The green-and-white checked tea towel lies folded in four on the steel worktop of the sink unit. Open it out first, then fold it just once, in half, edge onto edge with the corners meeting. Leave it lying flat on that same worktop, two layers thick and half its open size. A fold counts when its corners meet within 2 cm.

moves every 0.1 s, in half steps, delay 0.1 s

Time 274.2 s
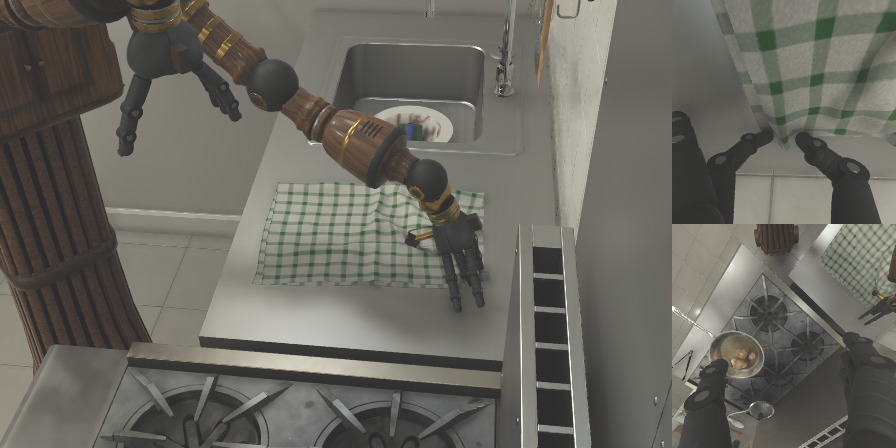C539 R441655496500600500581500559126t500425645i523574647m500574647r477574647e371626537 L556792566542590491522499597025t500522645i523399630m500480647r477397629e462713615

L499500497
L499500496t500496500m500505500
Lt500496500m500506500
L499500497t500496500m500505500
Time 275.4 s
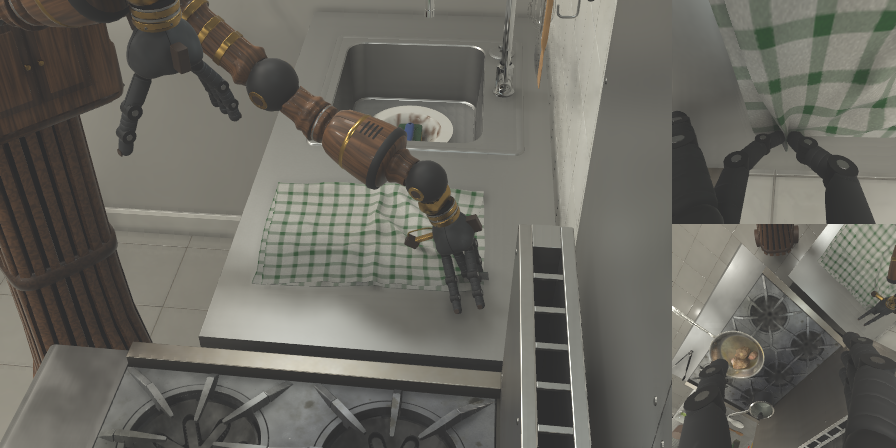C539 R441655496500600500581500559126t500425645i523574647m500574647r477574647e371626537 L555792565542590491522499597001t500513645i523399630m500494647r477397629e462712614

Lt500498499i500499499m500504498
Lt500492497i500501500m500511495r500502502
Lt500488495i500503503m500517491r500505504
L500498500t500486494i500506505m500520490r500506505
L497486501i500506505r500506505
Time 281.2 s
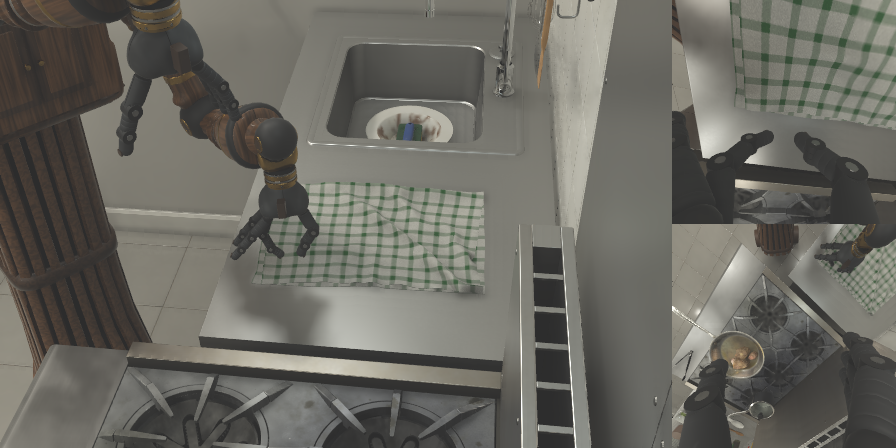C539 R441655496500600500581500559126t500425645i523574647m500574647r477574647e371626537 L465776569502599485600497496023t500521645i523397629m500480646r477398630e421748646

L460500506501520504500
hold
hold
hold
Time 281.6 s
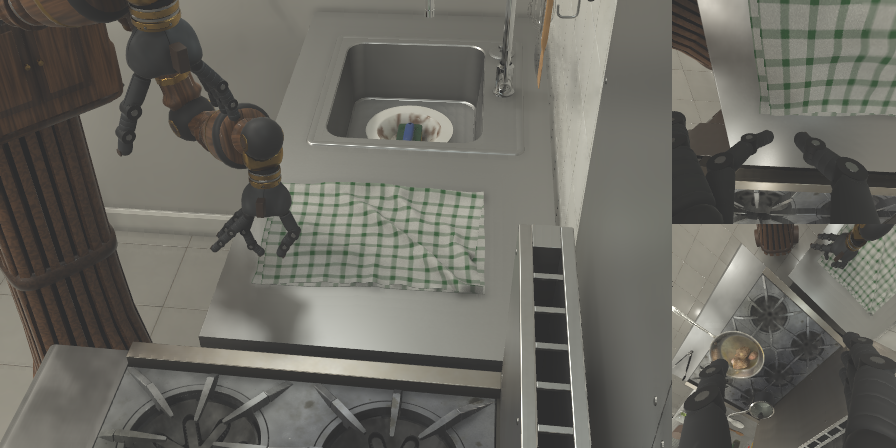C539 R441655496500600500581500559126t500425645i523574647m500574647r477574647e371626537 L457776570498599485599499484023t500521645i523397629m500480646r477398630e415750646

hold
L494516500504500499500
L485532500507500498500
L484538497509500499500
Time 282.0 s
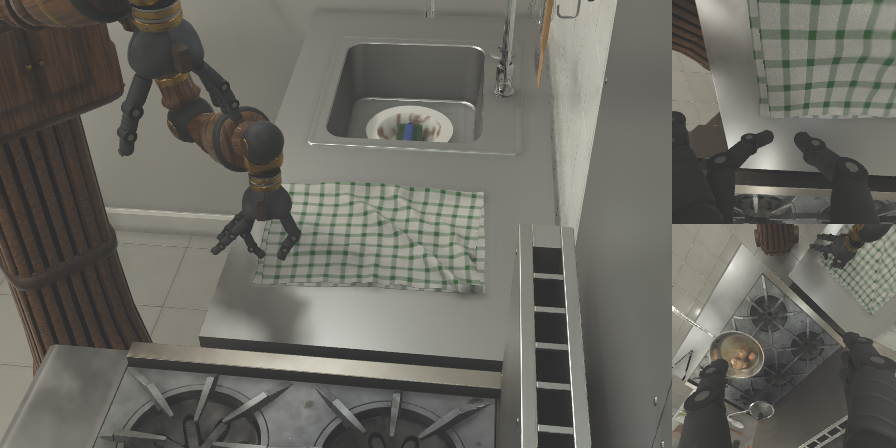C539 R441655496500600500581500559126t500425645i523574647m500574647r477574647e371626537 L457779570498599487599500484023t500521645i523397629m500480646r477398630e414750645

L486538498509500499500
L488538498509500499500
L490536499509500499500
L494526500
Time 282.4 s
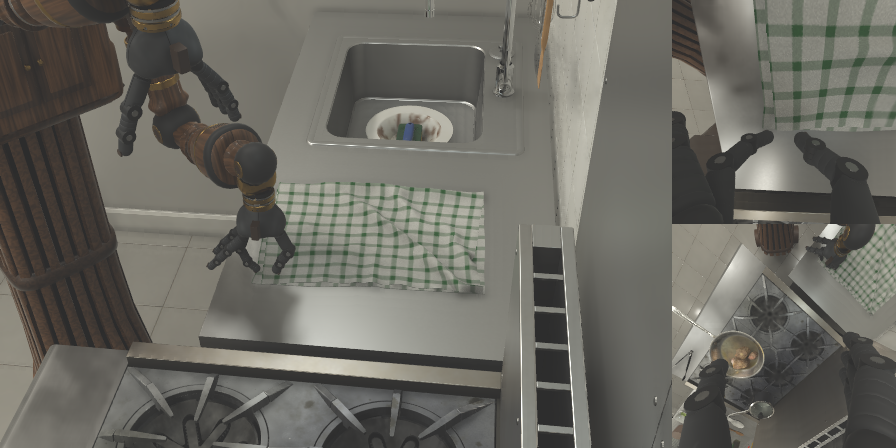C539 R441655496500600500581500559126t500425645i523574647m500574647r477574647e371626537 L454788570499600494599500484023t500521645i523397629m500480646r477398630e407751642

L496518501
L497516501
L499516502
hold
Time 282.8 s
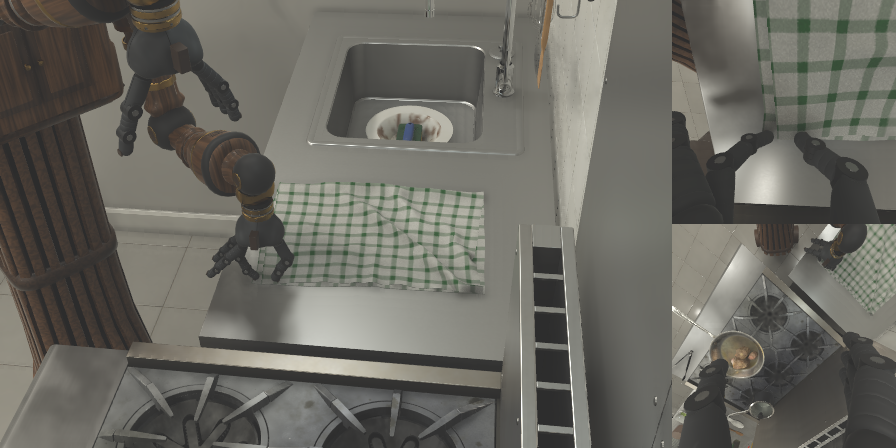C539 R441655496500600500581500559126t500425645i523574647m500574647r477574647e371626537 L453792570499600495599500484023t500521645i523397629m500480646r477398630e405751641

L500504500m500501500
Lt500497499i500502502m500506498r500501500
Lt500494498i500506505m500510497r500504503
Lt500493498m500511496r500507506
Li500506505m500507498r500507505
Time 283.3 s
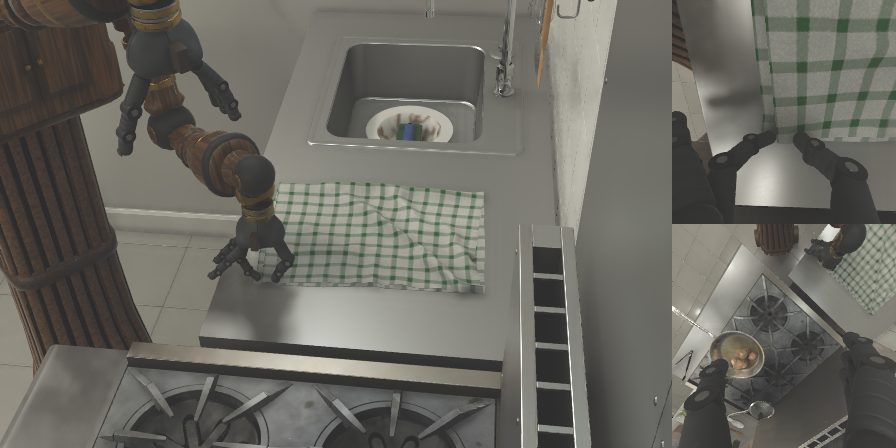C539 R441655496500600500581500559126t500425645i523574647m500574647r477574647e371626537 L453793570500600495599499484016t500519644i523399631m500485645r477401633e404751641

Lt500497500i500506505m500501500r500505503
Lt500500501i500506505m500498502r500502502
Li500506504m500496502r500503502
Lt500498500i500501500m500502500
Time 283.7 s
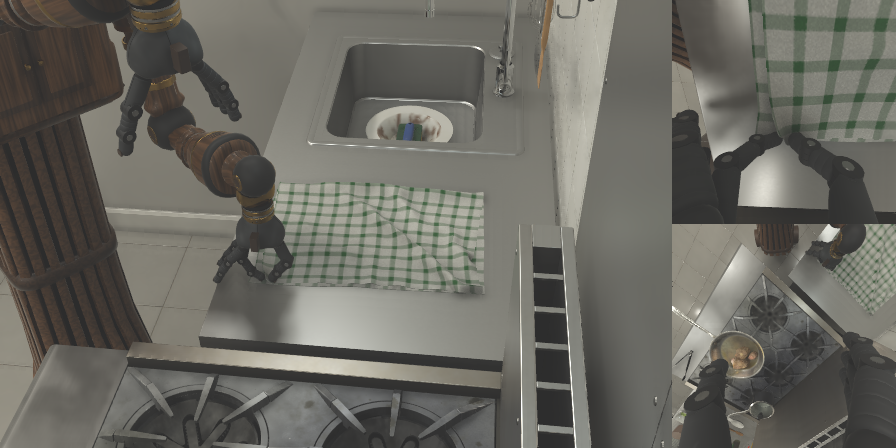C539 R441655496500600500581500559126t500425645i523574647m500574647r477574647e371626537 L453793570500600495599499484006t500514643i523406636m500490644r477409638e404751641

L503502499t500493498i500499499m500509496r500502501
L506502500t500491497i500504502m500514494r500503501
L506500500t500491497i500507504m500512495r500504502
L504500499r500506503
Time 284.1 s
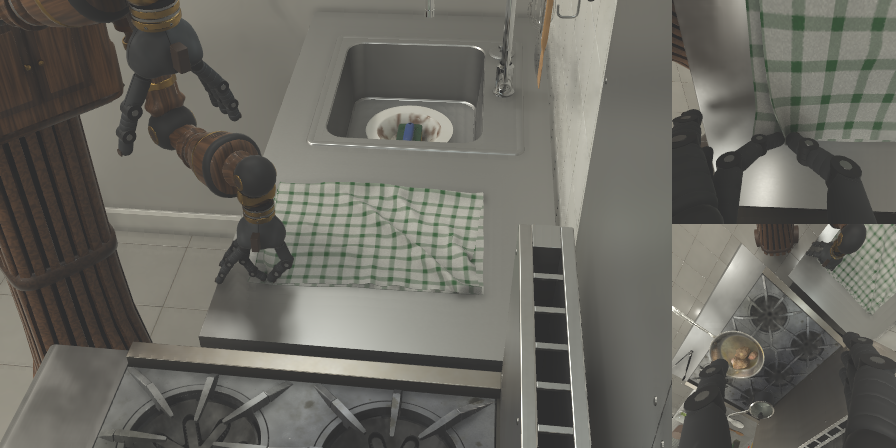C539 R441655496500600500581500559126t500425645i523574647m500574647r477574647e371626537 L454793570500600495599500484000t500511642i523408638m500494643r477412640e405751641

L504500499t500493498i500507504m500510496r500507504
Lt500493498i500507504r500507503
L502500501i500507503r500505503
L502500501t500492497m500511495
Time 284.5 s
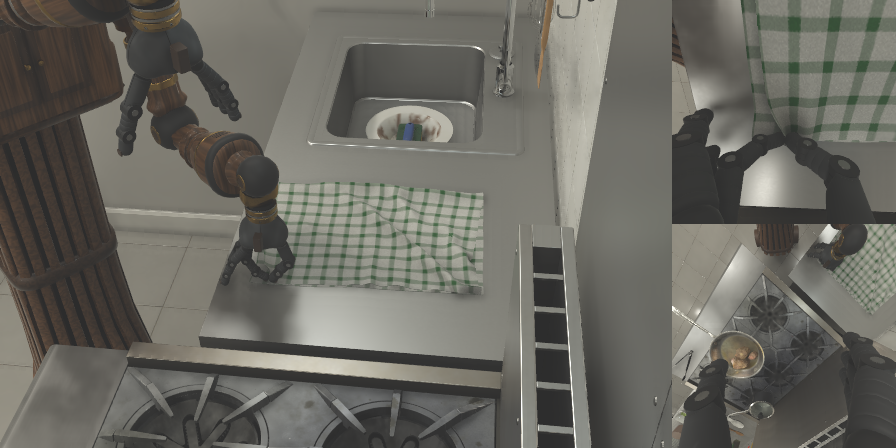C539 R441655496500600500581500559126t500425645i523574647m500574647r477574647e371626537 L455793569499600495599500484000t500510642i523417643m500494643r477419644e406751641

Lr500502501
hold
hold
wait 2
L502492501
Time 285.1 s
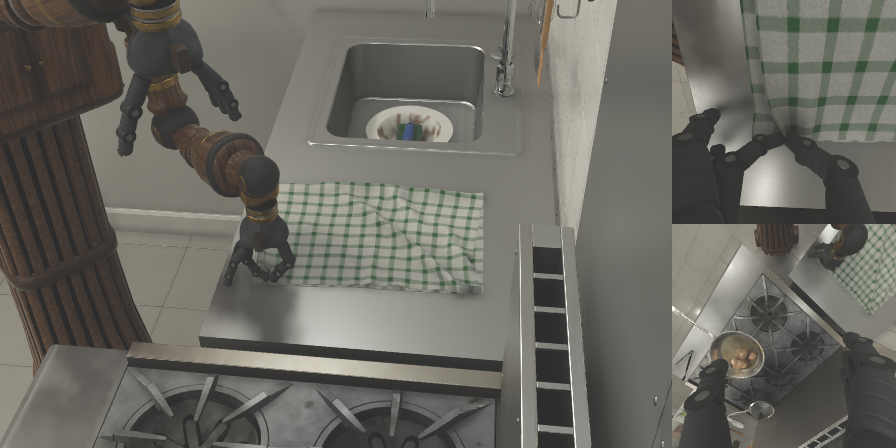C539 R441655496500600500581500559126t500425645i523574647m500574647r477574647e371626537 L455793569499600495599500484000t500510643i523422645m500494643r477423645e406751641

L501482503
L501478503
L501478503t500492497
L501478503m500512495
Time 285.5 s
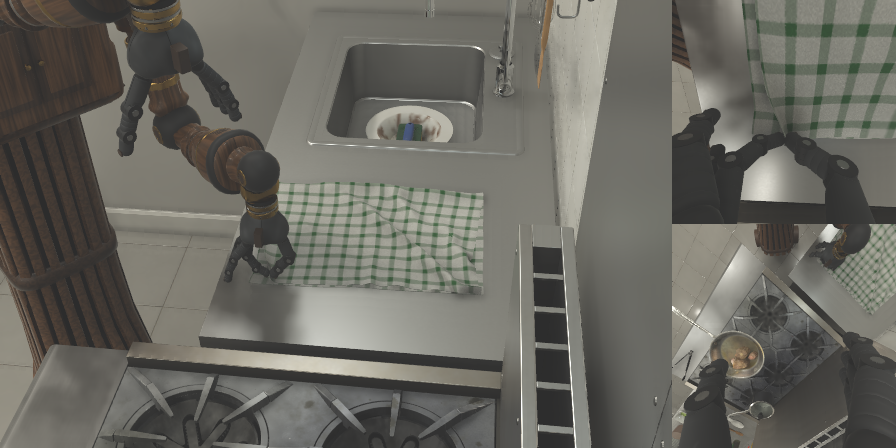C539 R441655496500600500581500559126t500425645i523574647m500574647r477574647e371626537 L455790570499600495599500484000t500509643i523422645m500494643r477423645e407751641

L501480503
L499488502t500492497
hold
Lm500513494
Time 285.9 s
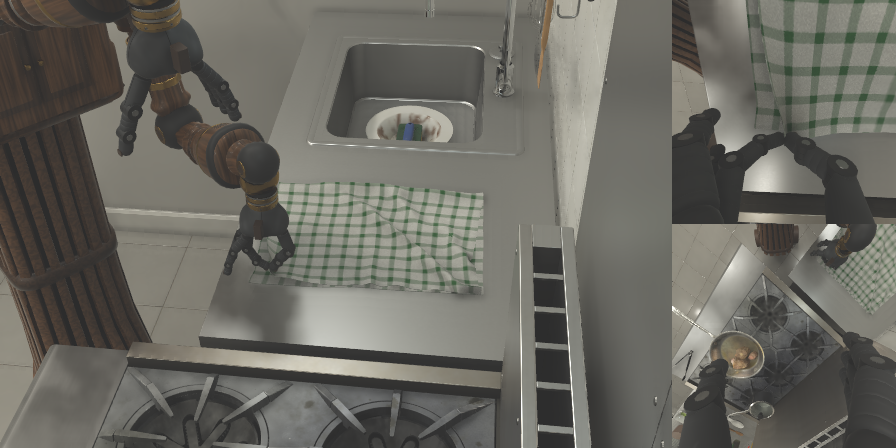C539 R441655496500600500581500559126t500425645i523574647m500574647r477574647e371626537 L456786570499600495599500484000t500509643i523422645m500494644r477423645e408751641

L500498500
Lt500491496
hold
L499500502
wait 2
L502484507496500501500
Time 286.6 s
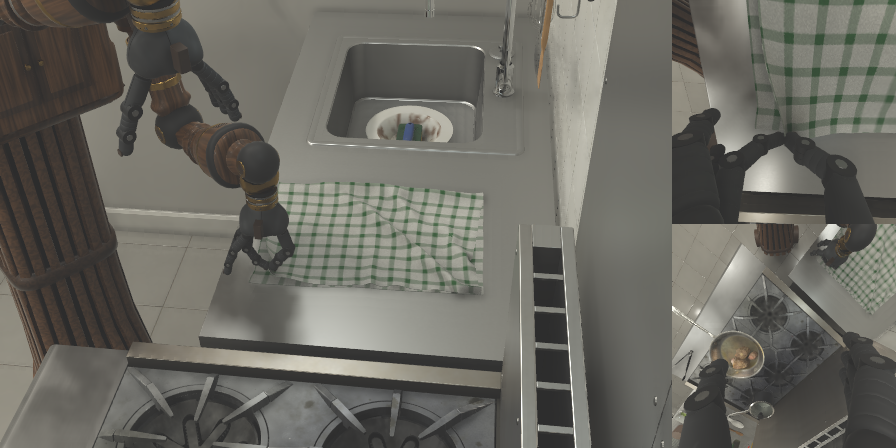C539 R441655496500600500581500559126t500425645i523574647m500574647r477574647e371626537 L456786570499600495599500484000t500509643i523422645m500494644r477423645e408751641

L506470514491500501500
L507464517489500503500
L507466519489500503500
L498472518491500501500
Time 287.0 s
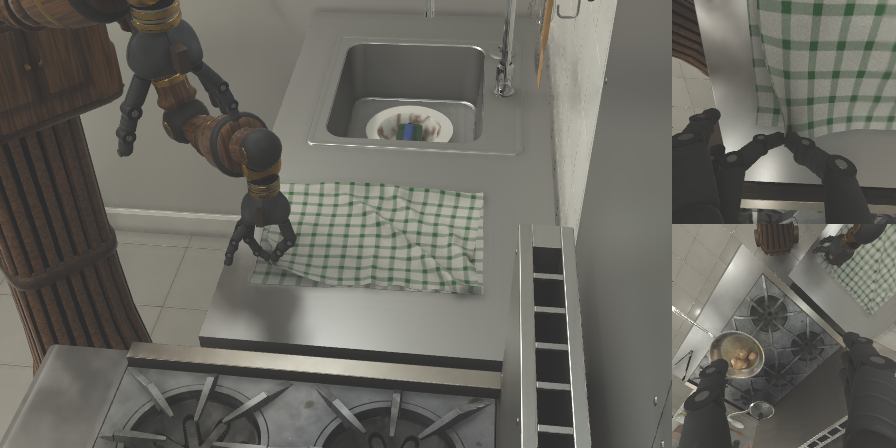C539 R441655496500600500581500559126t500425645i523574647m500574647r477574647e371626537 L457781572499599489599500484000t500509643i523422645m500494644r477423645e413750646

L491478514494500500500
L484486510
L480492508
L486496504
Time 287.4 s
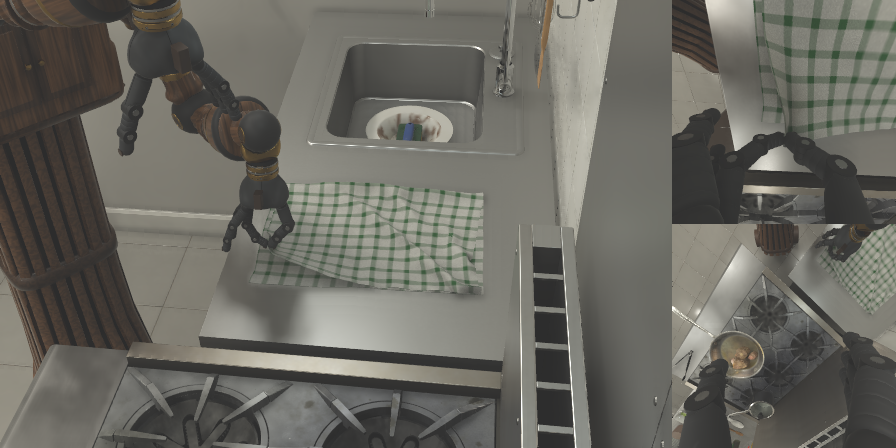C539 R441655496500600500581500559126t500425645i523574647m500574647r477574647e371626537 L455776576498599485599499484000t500509643i523422645m500494644r477423645e415750653

hold
hold
hold
hold
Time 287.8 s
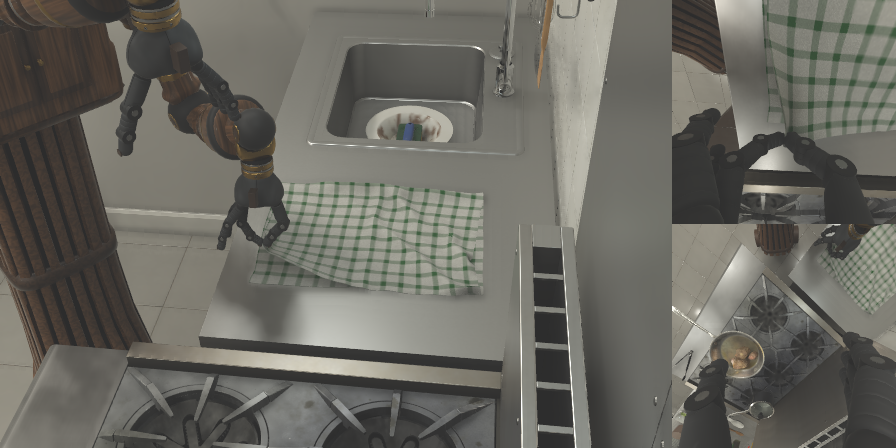C539 R441655496500600500581500559126t500425645i523574647m500574647r477574647e371626537 L453776576498599485599499484000t500509643i523422645m500494644r477423645e414750653

L499498502
hold
hold
hold
hold
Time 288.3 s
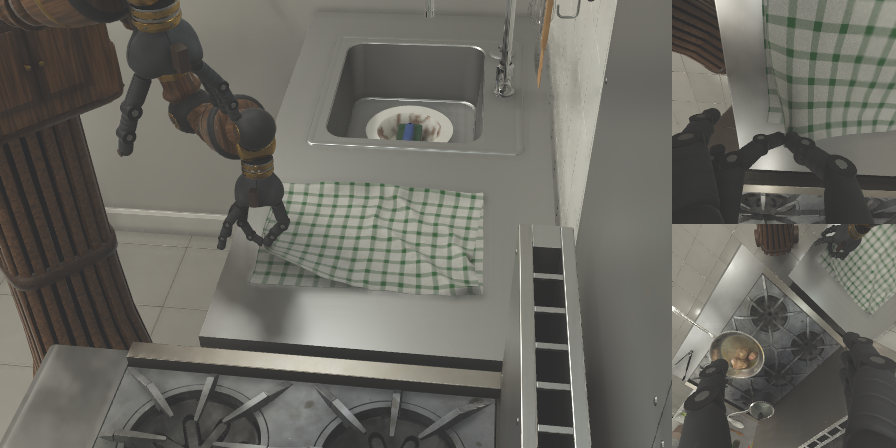C539 R441655496500600500581500559126t500425645i523574647m500574647r477574647e371626537 L454775576498599485599499484000t500509643i523422645m500494644r477423645e414750654

hold
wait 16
L494514494506500500500
L489530488511500499500
L485536487513500498500
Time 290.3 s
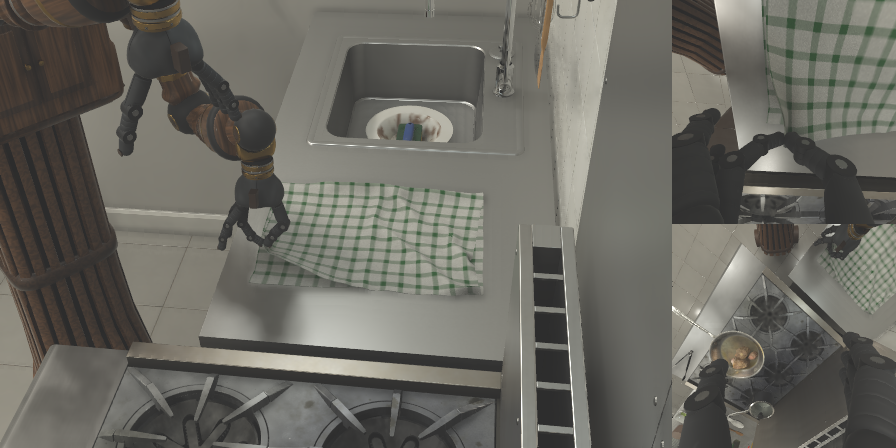C539 R441655496500600500581500559126t500425645i523574647m500574647r477574647e371626537 L453777576498599486599500484000t500509643i523422645m500494644r477423645e412750652

L485534487513500498500
L487528489
L489524494503500499500
L490524497
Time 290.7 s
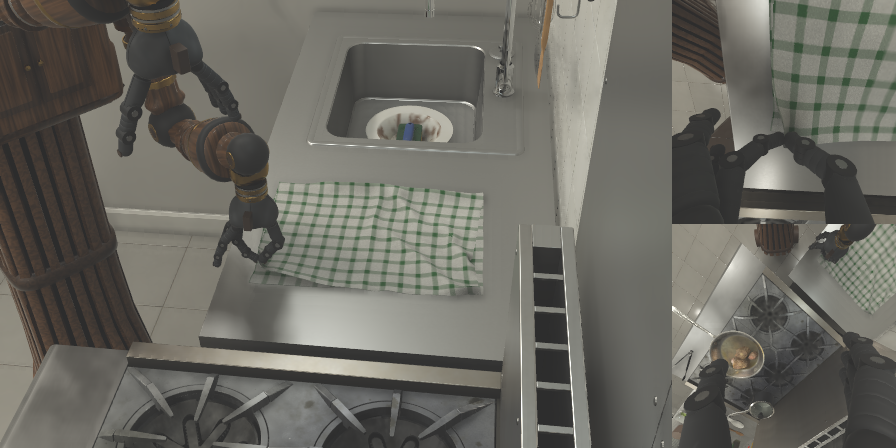C539 R441655496500600500581500559126t500425645i523574647m500574647r477574647e371626537 L450784573499600495599500484000t500509643i523422645m500494644r477423645e404752644

L493524496
L491524495
L492520493
L495512496
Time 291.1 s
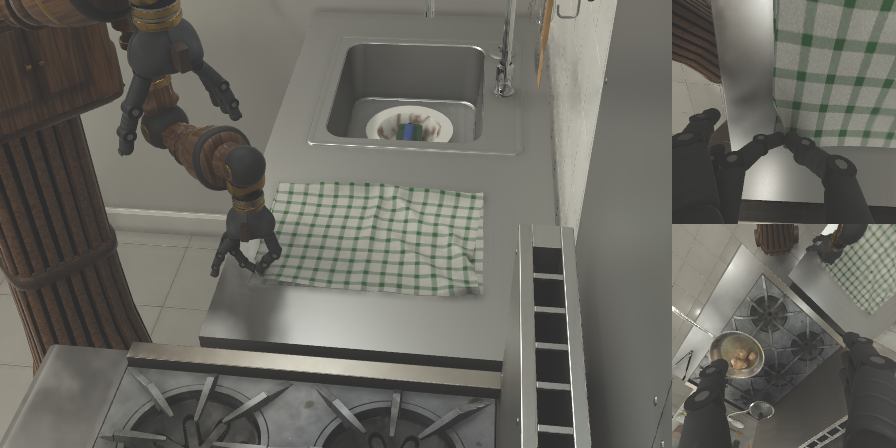C539 R441655496500600500581500559126t500425645i523574647m500574647r477574647e371626537 L449790572499600495599500484000t500509643i523422645m500494644r477423645e400752643

hold
hold
hold
hold
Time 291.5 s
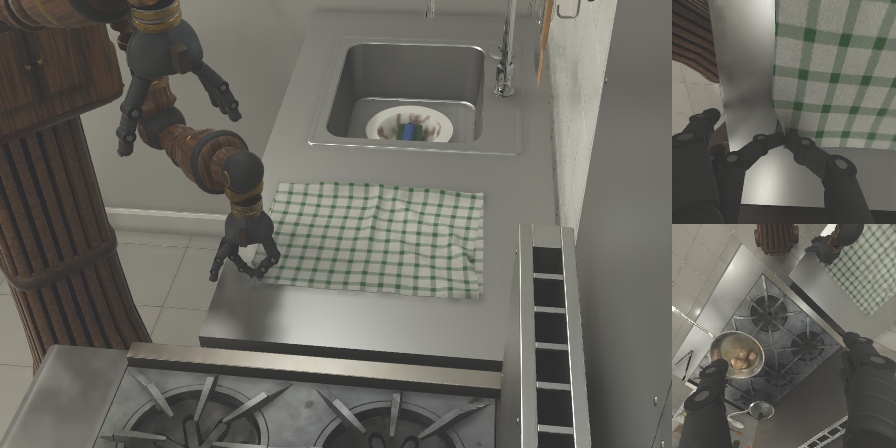C539 R441655496500600500581500559126t500425645i523574647m500574647r477574647e371626537 L448792572499600495599500484000t500509643i523422645m500494644r477423645e399752642

Lt500493497i500498499m500510495r500497499
Lt500503500i500488494m500499499r500488494
Lt500514501i500484491m500486502r500483490
Lt500517502i500481488m500481503r500484490
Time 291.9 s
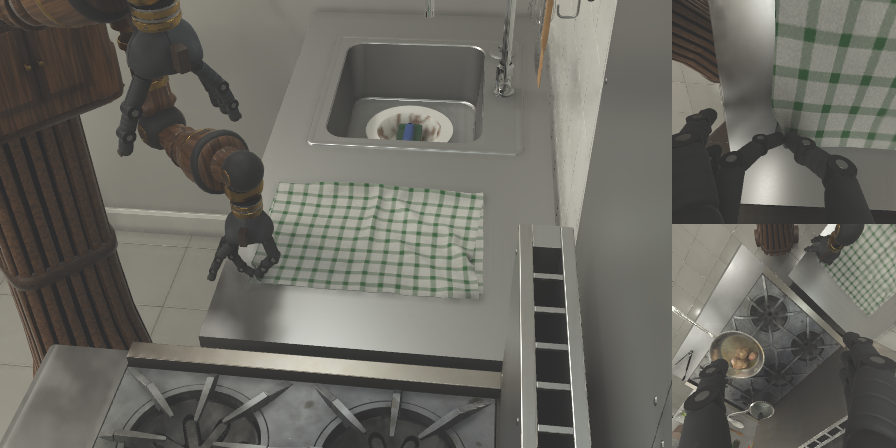C539 R441655496500600500581500559126t500425645i523574647m500574647r477574647e371626537 L448791572499600495599500484000t500510643i523416642m500493644r477416642e399752642

Lt500516502i500485489m500482503r500487491
Lt500509501i500490492m500490501r500490492
hold
Li500497498r500497497
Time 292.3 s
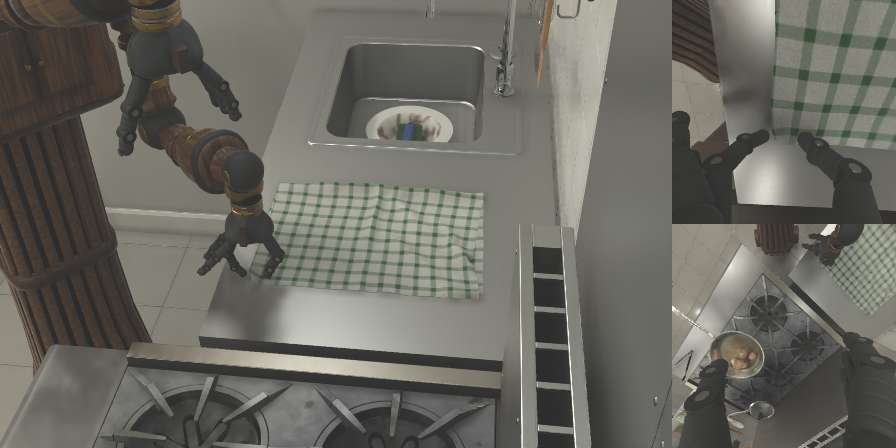C539 R441655496500600500581500559126t500425645i523574647m500574647r477574647e371626537 L448791572499600495599500484033t500526645i523399630m500475647r477400631e399752642

Lr500496496
Lr500497498
L500484500496496499500
L500456500490490499500r500497497
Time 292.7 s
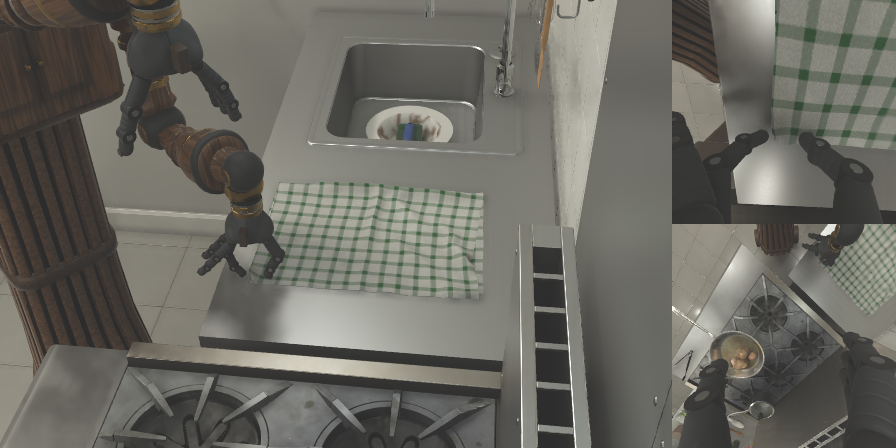C539 R441655496500600500581500559126t500425645i523574647m500574647r477574647e371626537 L448791572499600495599500485034t500526645i523397629m500475647r477400631e399752642

L511442497488486498500r500498498
L537444489487486494500
L564454478490484491500
L586466469493480489500
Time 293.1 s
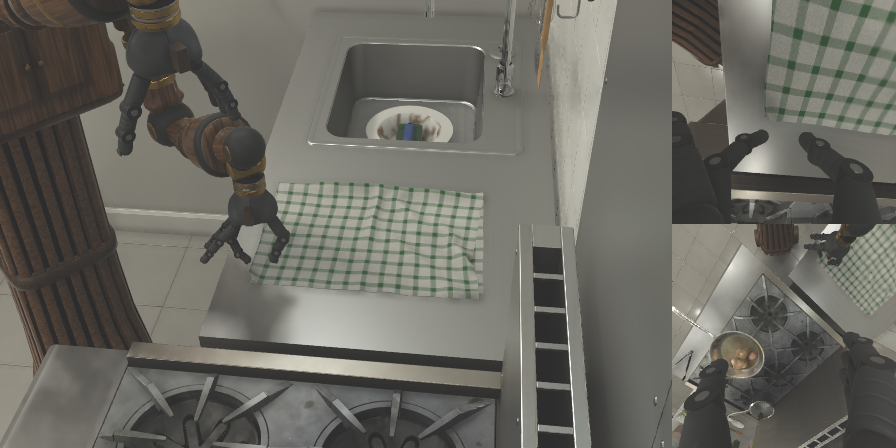C539 R441655496500600500581500559126t500425645i523574647m500574647r477574647e371626537 L454779570504599486600495495034t500526645i523397629m500475647r477398629e404752644

L597474466494478487500
L601476465493476489500
L599476467492476491500
L597476466492476491500
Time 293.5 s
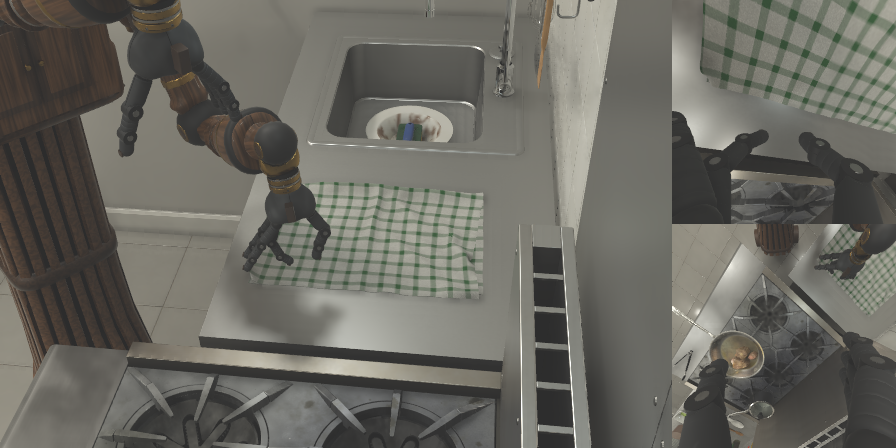C539 R441655496500600500581500559126t500425645i523574647m500574647r477574647e371626537 L475774562515597483598488513034t500526645i523397629m500475647r477398629e420748640

L597476466492476493500
L599476467490476493500
L599476467488476492500
L599476467487476494500
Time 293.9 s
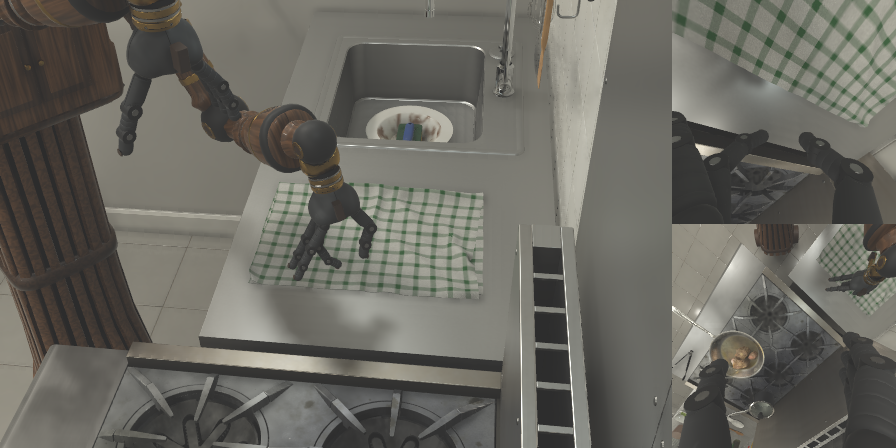C539 R441655496500600500581500559126t500425645i523574647m500574647r477574647e371626537 L498769554523595480593484532034t500526645i523397629m500475647r477398629e434742632

L599476467485476493500
L597476466483476493500
L575480476487482494500
L533490490493492496500
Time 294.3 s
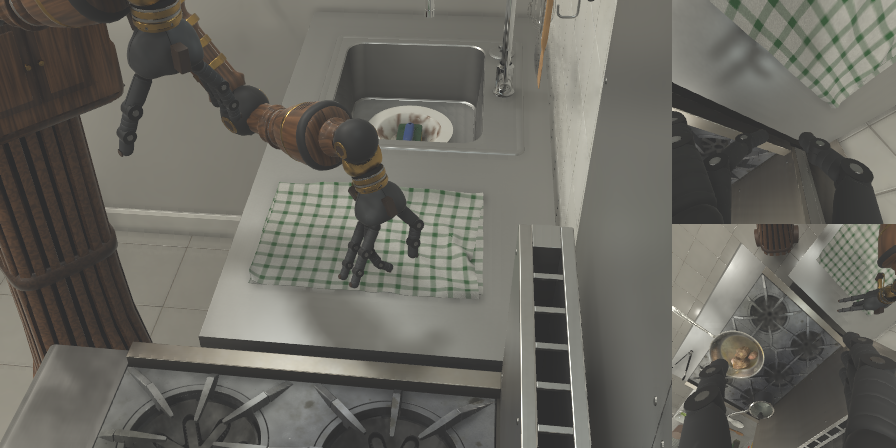C539 R441655496500600500581500559126t500425645i523574647m500574647r477574647e371626537 L519763547531592475585485550034t500526645i523397629m500475647r477398629e446733625

L505498497
hold
hold
hold
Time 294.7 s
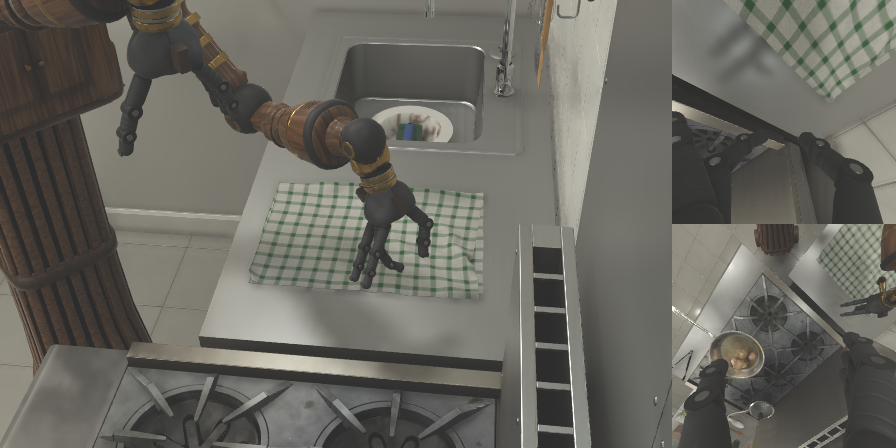C539 R441655496500600500581500559126t500425645i523574647m500574647r477574647e371626537 L522763546533591474584485552034t500526645i523397629m500475647r477398629e448731624

hold
L498500499
L498500499
hold
hold
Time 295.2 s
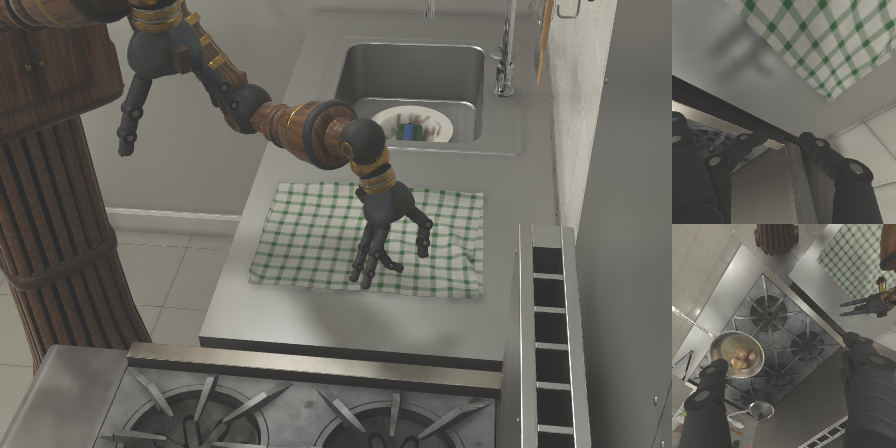C539 R441655496500600500581500559126t500425645i523574647m500574647r477574647e371626537 L522763546533591474584485552034t500526645i523397629m500475647r477398629e447731624

hold
L518510504495486503500t500495500m500504500
L535520507488472505500m500505500
L543524510486468504500t500495500
L543526512488468505500t500498500m500502500
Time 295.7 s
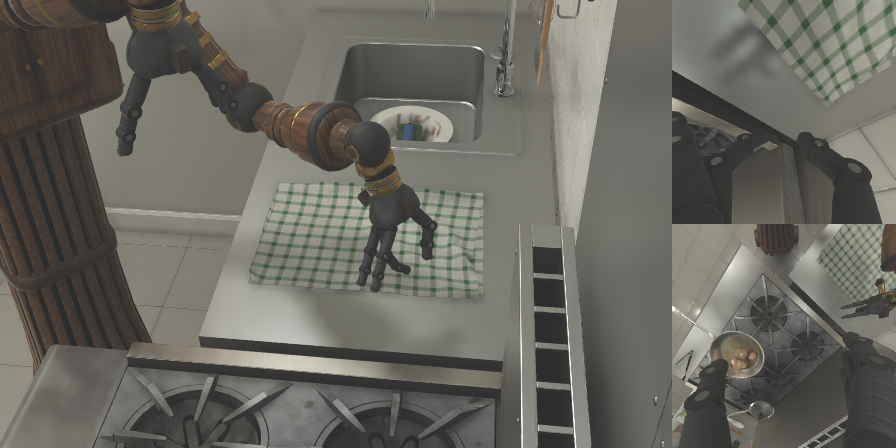C539 R441655496500600500581500559126t500425645i523574647m500574647r477574647e371626537 L525765546534590473579489561029t500524645i523397629m500477647r477398629e449730624

L541524511488468505500t500494498i500502501m500508498r500502502
L539522508486468504500t500497499i500501500m500503499r500500501
L539524508486470504500t500493498i500502502m500509497r500504503
L541524509488470505500t500501501i500498499m500498501r500499499
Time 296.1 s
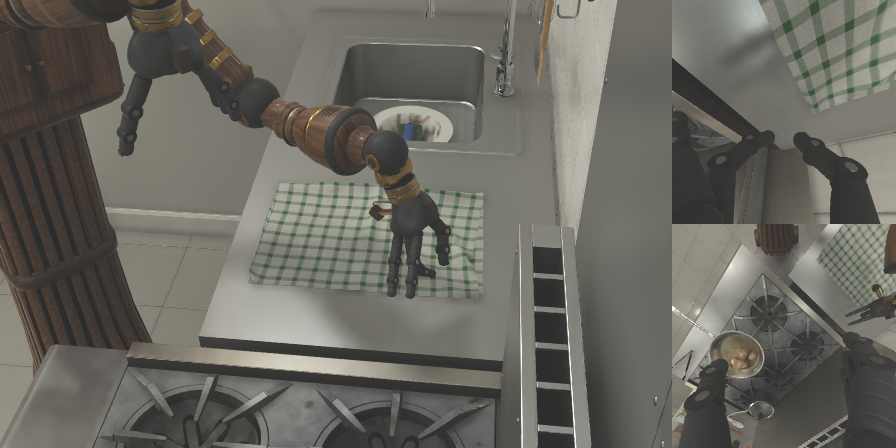C539 R441655496500600500581500559126t500425645i523574647m500574647r477574647e371626537 L535771549537589473561498579019t500519644i523399630m500483645r477398630e452728623

L543522510488468505500t500502501
L541524509486468504500r500497498
L537526508486472504500r500496496
L532528506491476503500i500499499r500498498
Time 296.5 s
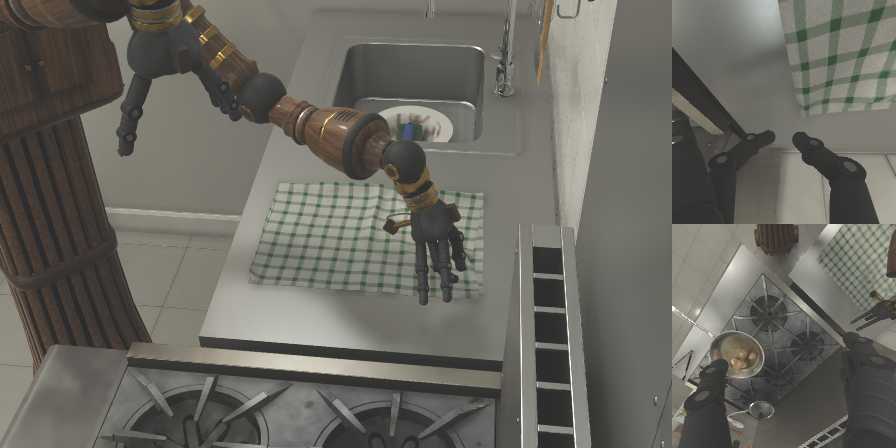C539 R441655496500600500581500559126t500425645i523574647m500574647r477574647e371626537 L544777550540588474540509591020t500519645i523398630m500482646r477400631e455724621

L529536507496486501500
L526540504498496499500
L516526503
hold
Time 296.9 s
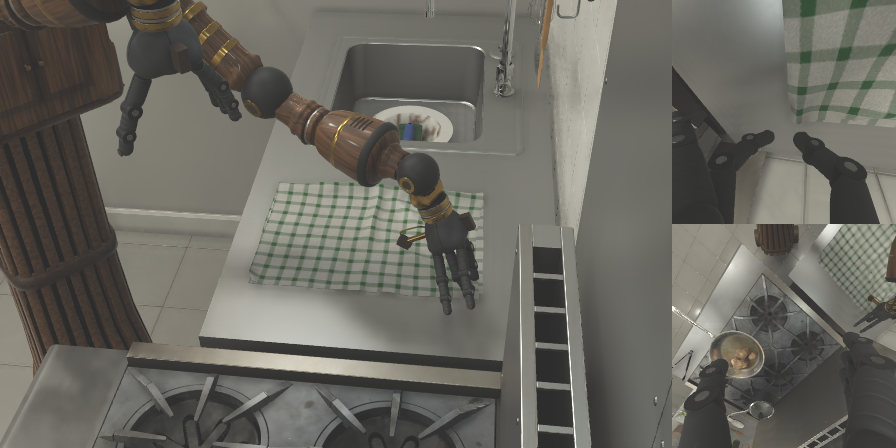C539 R441655496500600500581500559126t500425645i523574647m500574647r477574647e371626537 L551785552541587475529514595021t500520645i523399630m500481646r477398629e459717616

hold
Li500498498
hold
hold
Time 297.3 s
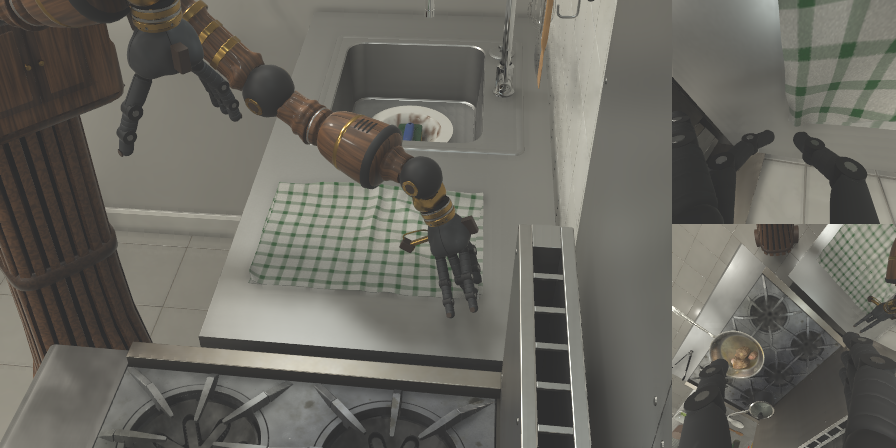C539 R441655496500600500581500559126t500425645i523574647m500574647r477574647e371626537 L552786552542587474530514595021t500520645i523399630m500481646r477398629e459717615

L500512500
L500526500
L500530500
L502524501
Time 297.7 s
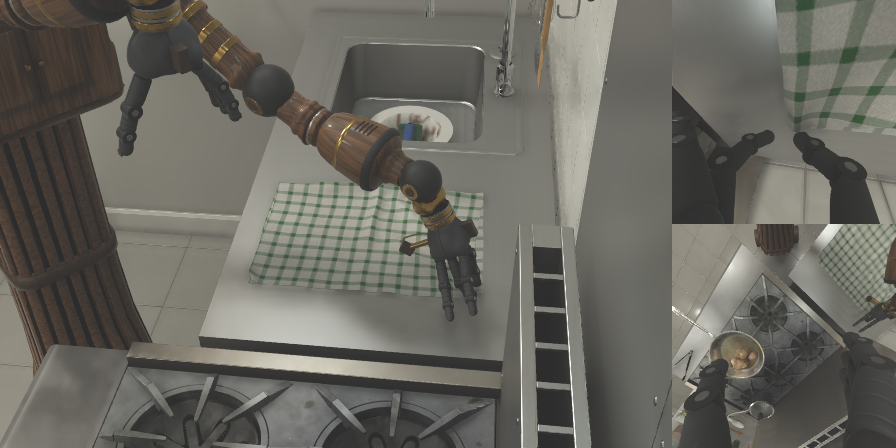C539 R441655496500600500581500559126t500425645i523574647m500574647r477574647e371626537 L552789552542587474530514595021t500520645i523399631m500481646r477398629e460716614

L499514502
L499504502
Lt500501500
hold
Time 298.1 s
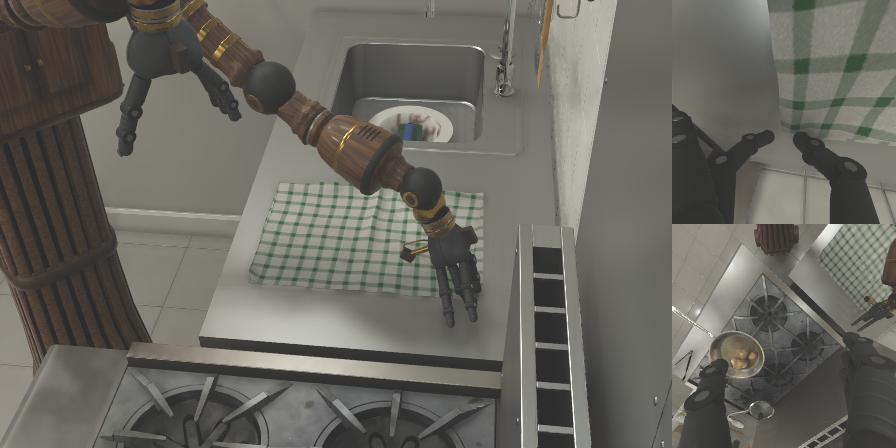C539 R441655496500600500581500559126t500425645i523574647m500574647r477574647e371626537 L552792552542587474530514595021t500520645i523399631m500481646r477398629e460713612

Lt500497500i500498498m500504500
L499504504t500496500
L500504506m500505500
L500504506t500497501i500498498m500505500
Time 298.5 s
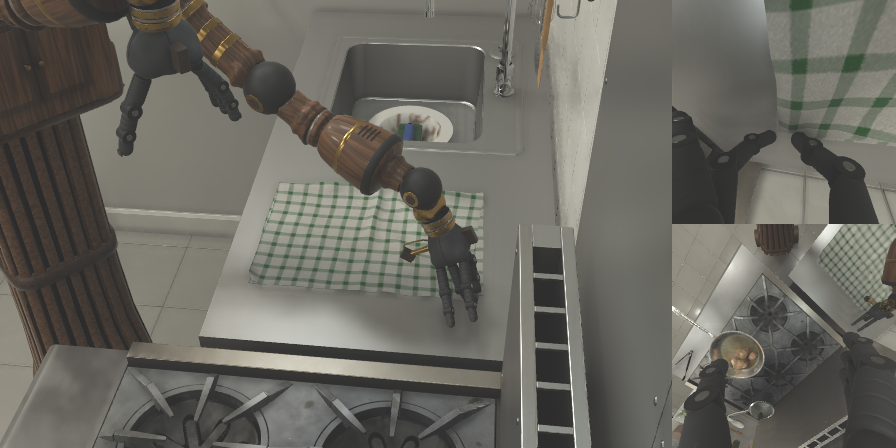C539 R441655496500600500581500559126t500425645i523574647m500574647r477574647e371626537 L552792552542587474530513595015t500517644i523399631m500484646r477398629e460713612

L500504506t500497501m500505500
L502504507t500497501m500505500
L501506509t500496500m500505500
L499506508t500496500m500505500
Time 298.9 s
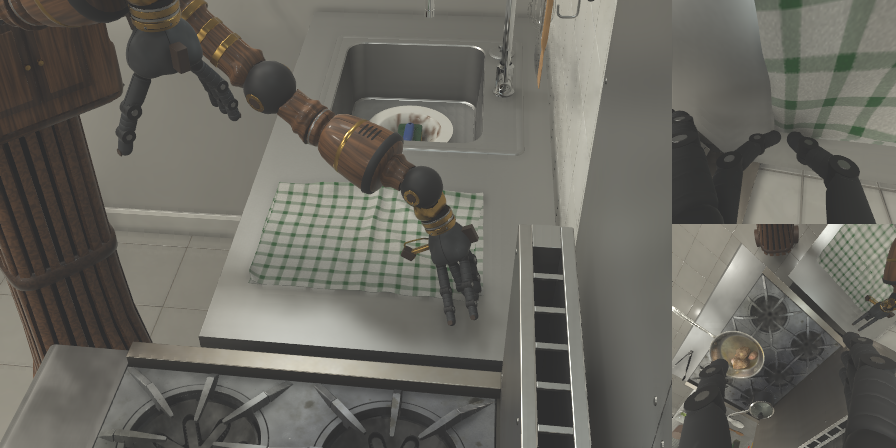C539 R441655496500600500581500559126t500425645i523574647m500574647r477574647e371626537 L553792553542587474530513595005t500512644i523400632m500490647r477398629e461713612

L500506506t500497501m500505500
Lt500497501m500505500
Lt500498501m500505500
Lt500497501m500506500
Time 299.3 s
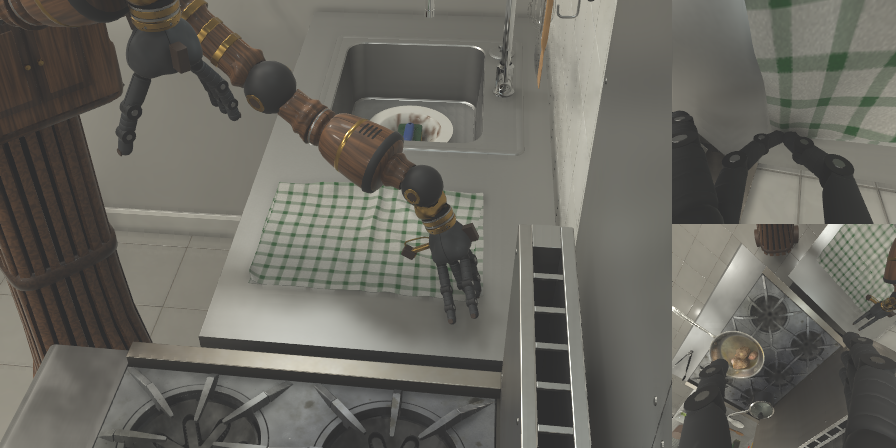C539 R441655496500600500581500559126t500425645i523574647m500574647r477574647e371626537 L553792554542587474530513595000t500508644i523400632m500493647r477398629e461714613

Lt500496500m500507499
Lt500495500
Lt500498499
L497506501t500495498i500498498m500513494r500502501
Lt500491496i500502501m500519491r500506505
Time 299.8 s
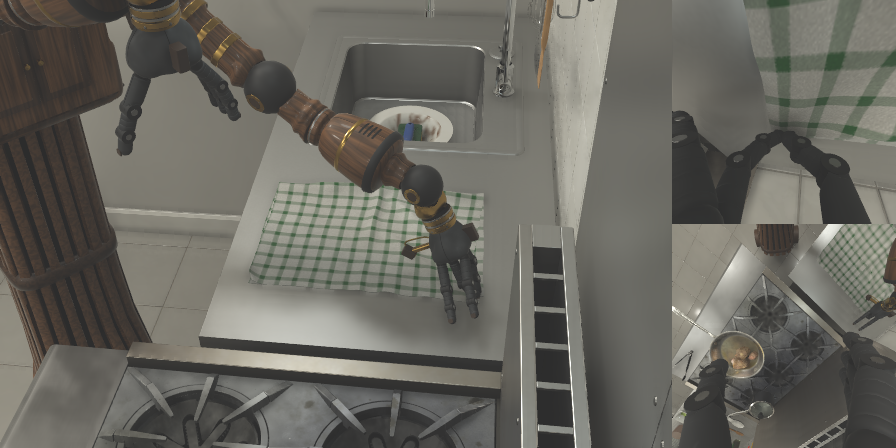C539 R441655496500600500581500559126t500425645i523574647m500574647r477574647e371626537 L553792554542587474530513595000t500506645i523400632m500493649r477398629e461714613

Lt500489494i500505504m500523488r500506505
L497504501t500489495i500505504m500522489r500505504
L497492501t500496497i500500499m500513492r500501501
L496480499505498497500t500508500i500496497m500497497r500497497
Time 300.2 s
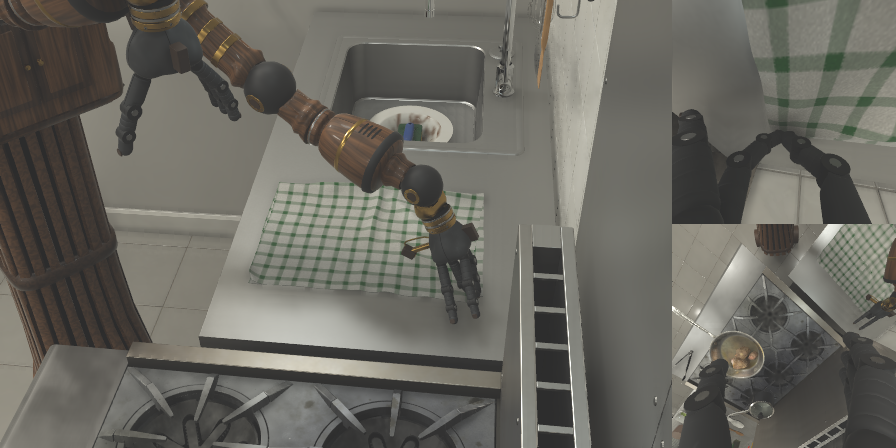C539 R441655496500600500581500559126t500425645i523574647m500574647r477574647e371626537 L553792555542587474530513595000t500505645i523407637m500494649r477404634e460714614

L495476496514498488500t500516500i500489491m500486498r500494495
L491478495521498481500t500515500m500485499
L492486498515498486500i500493494r500496497
hold
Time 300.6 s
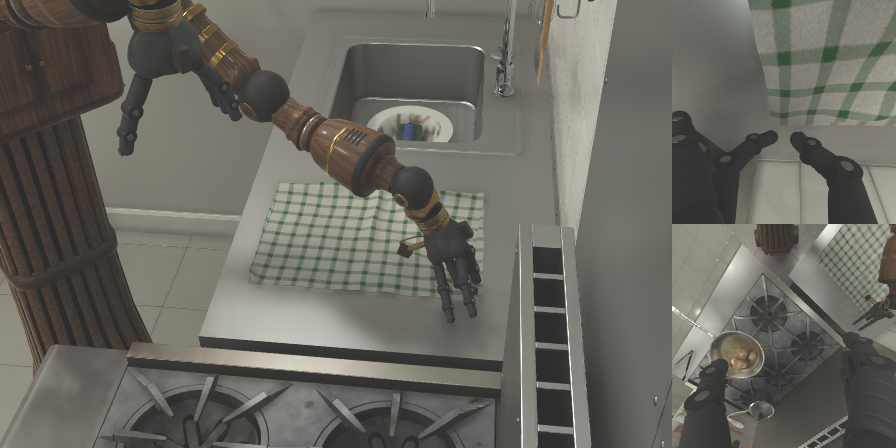C539 R441655496500600500581500559126t500425645i523574647m500574647r477574647e371626537 L552788554550585484529501596018t500518645i523399630m500483647r477399630e457719614

hold
hold
hold
hold
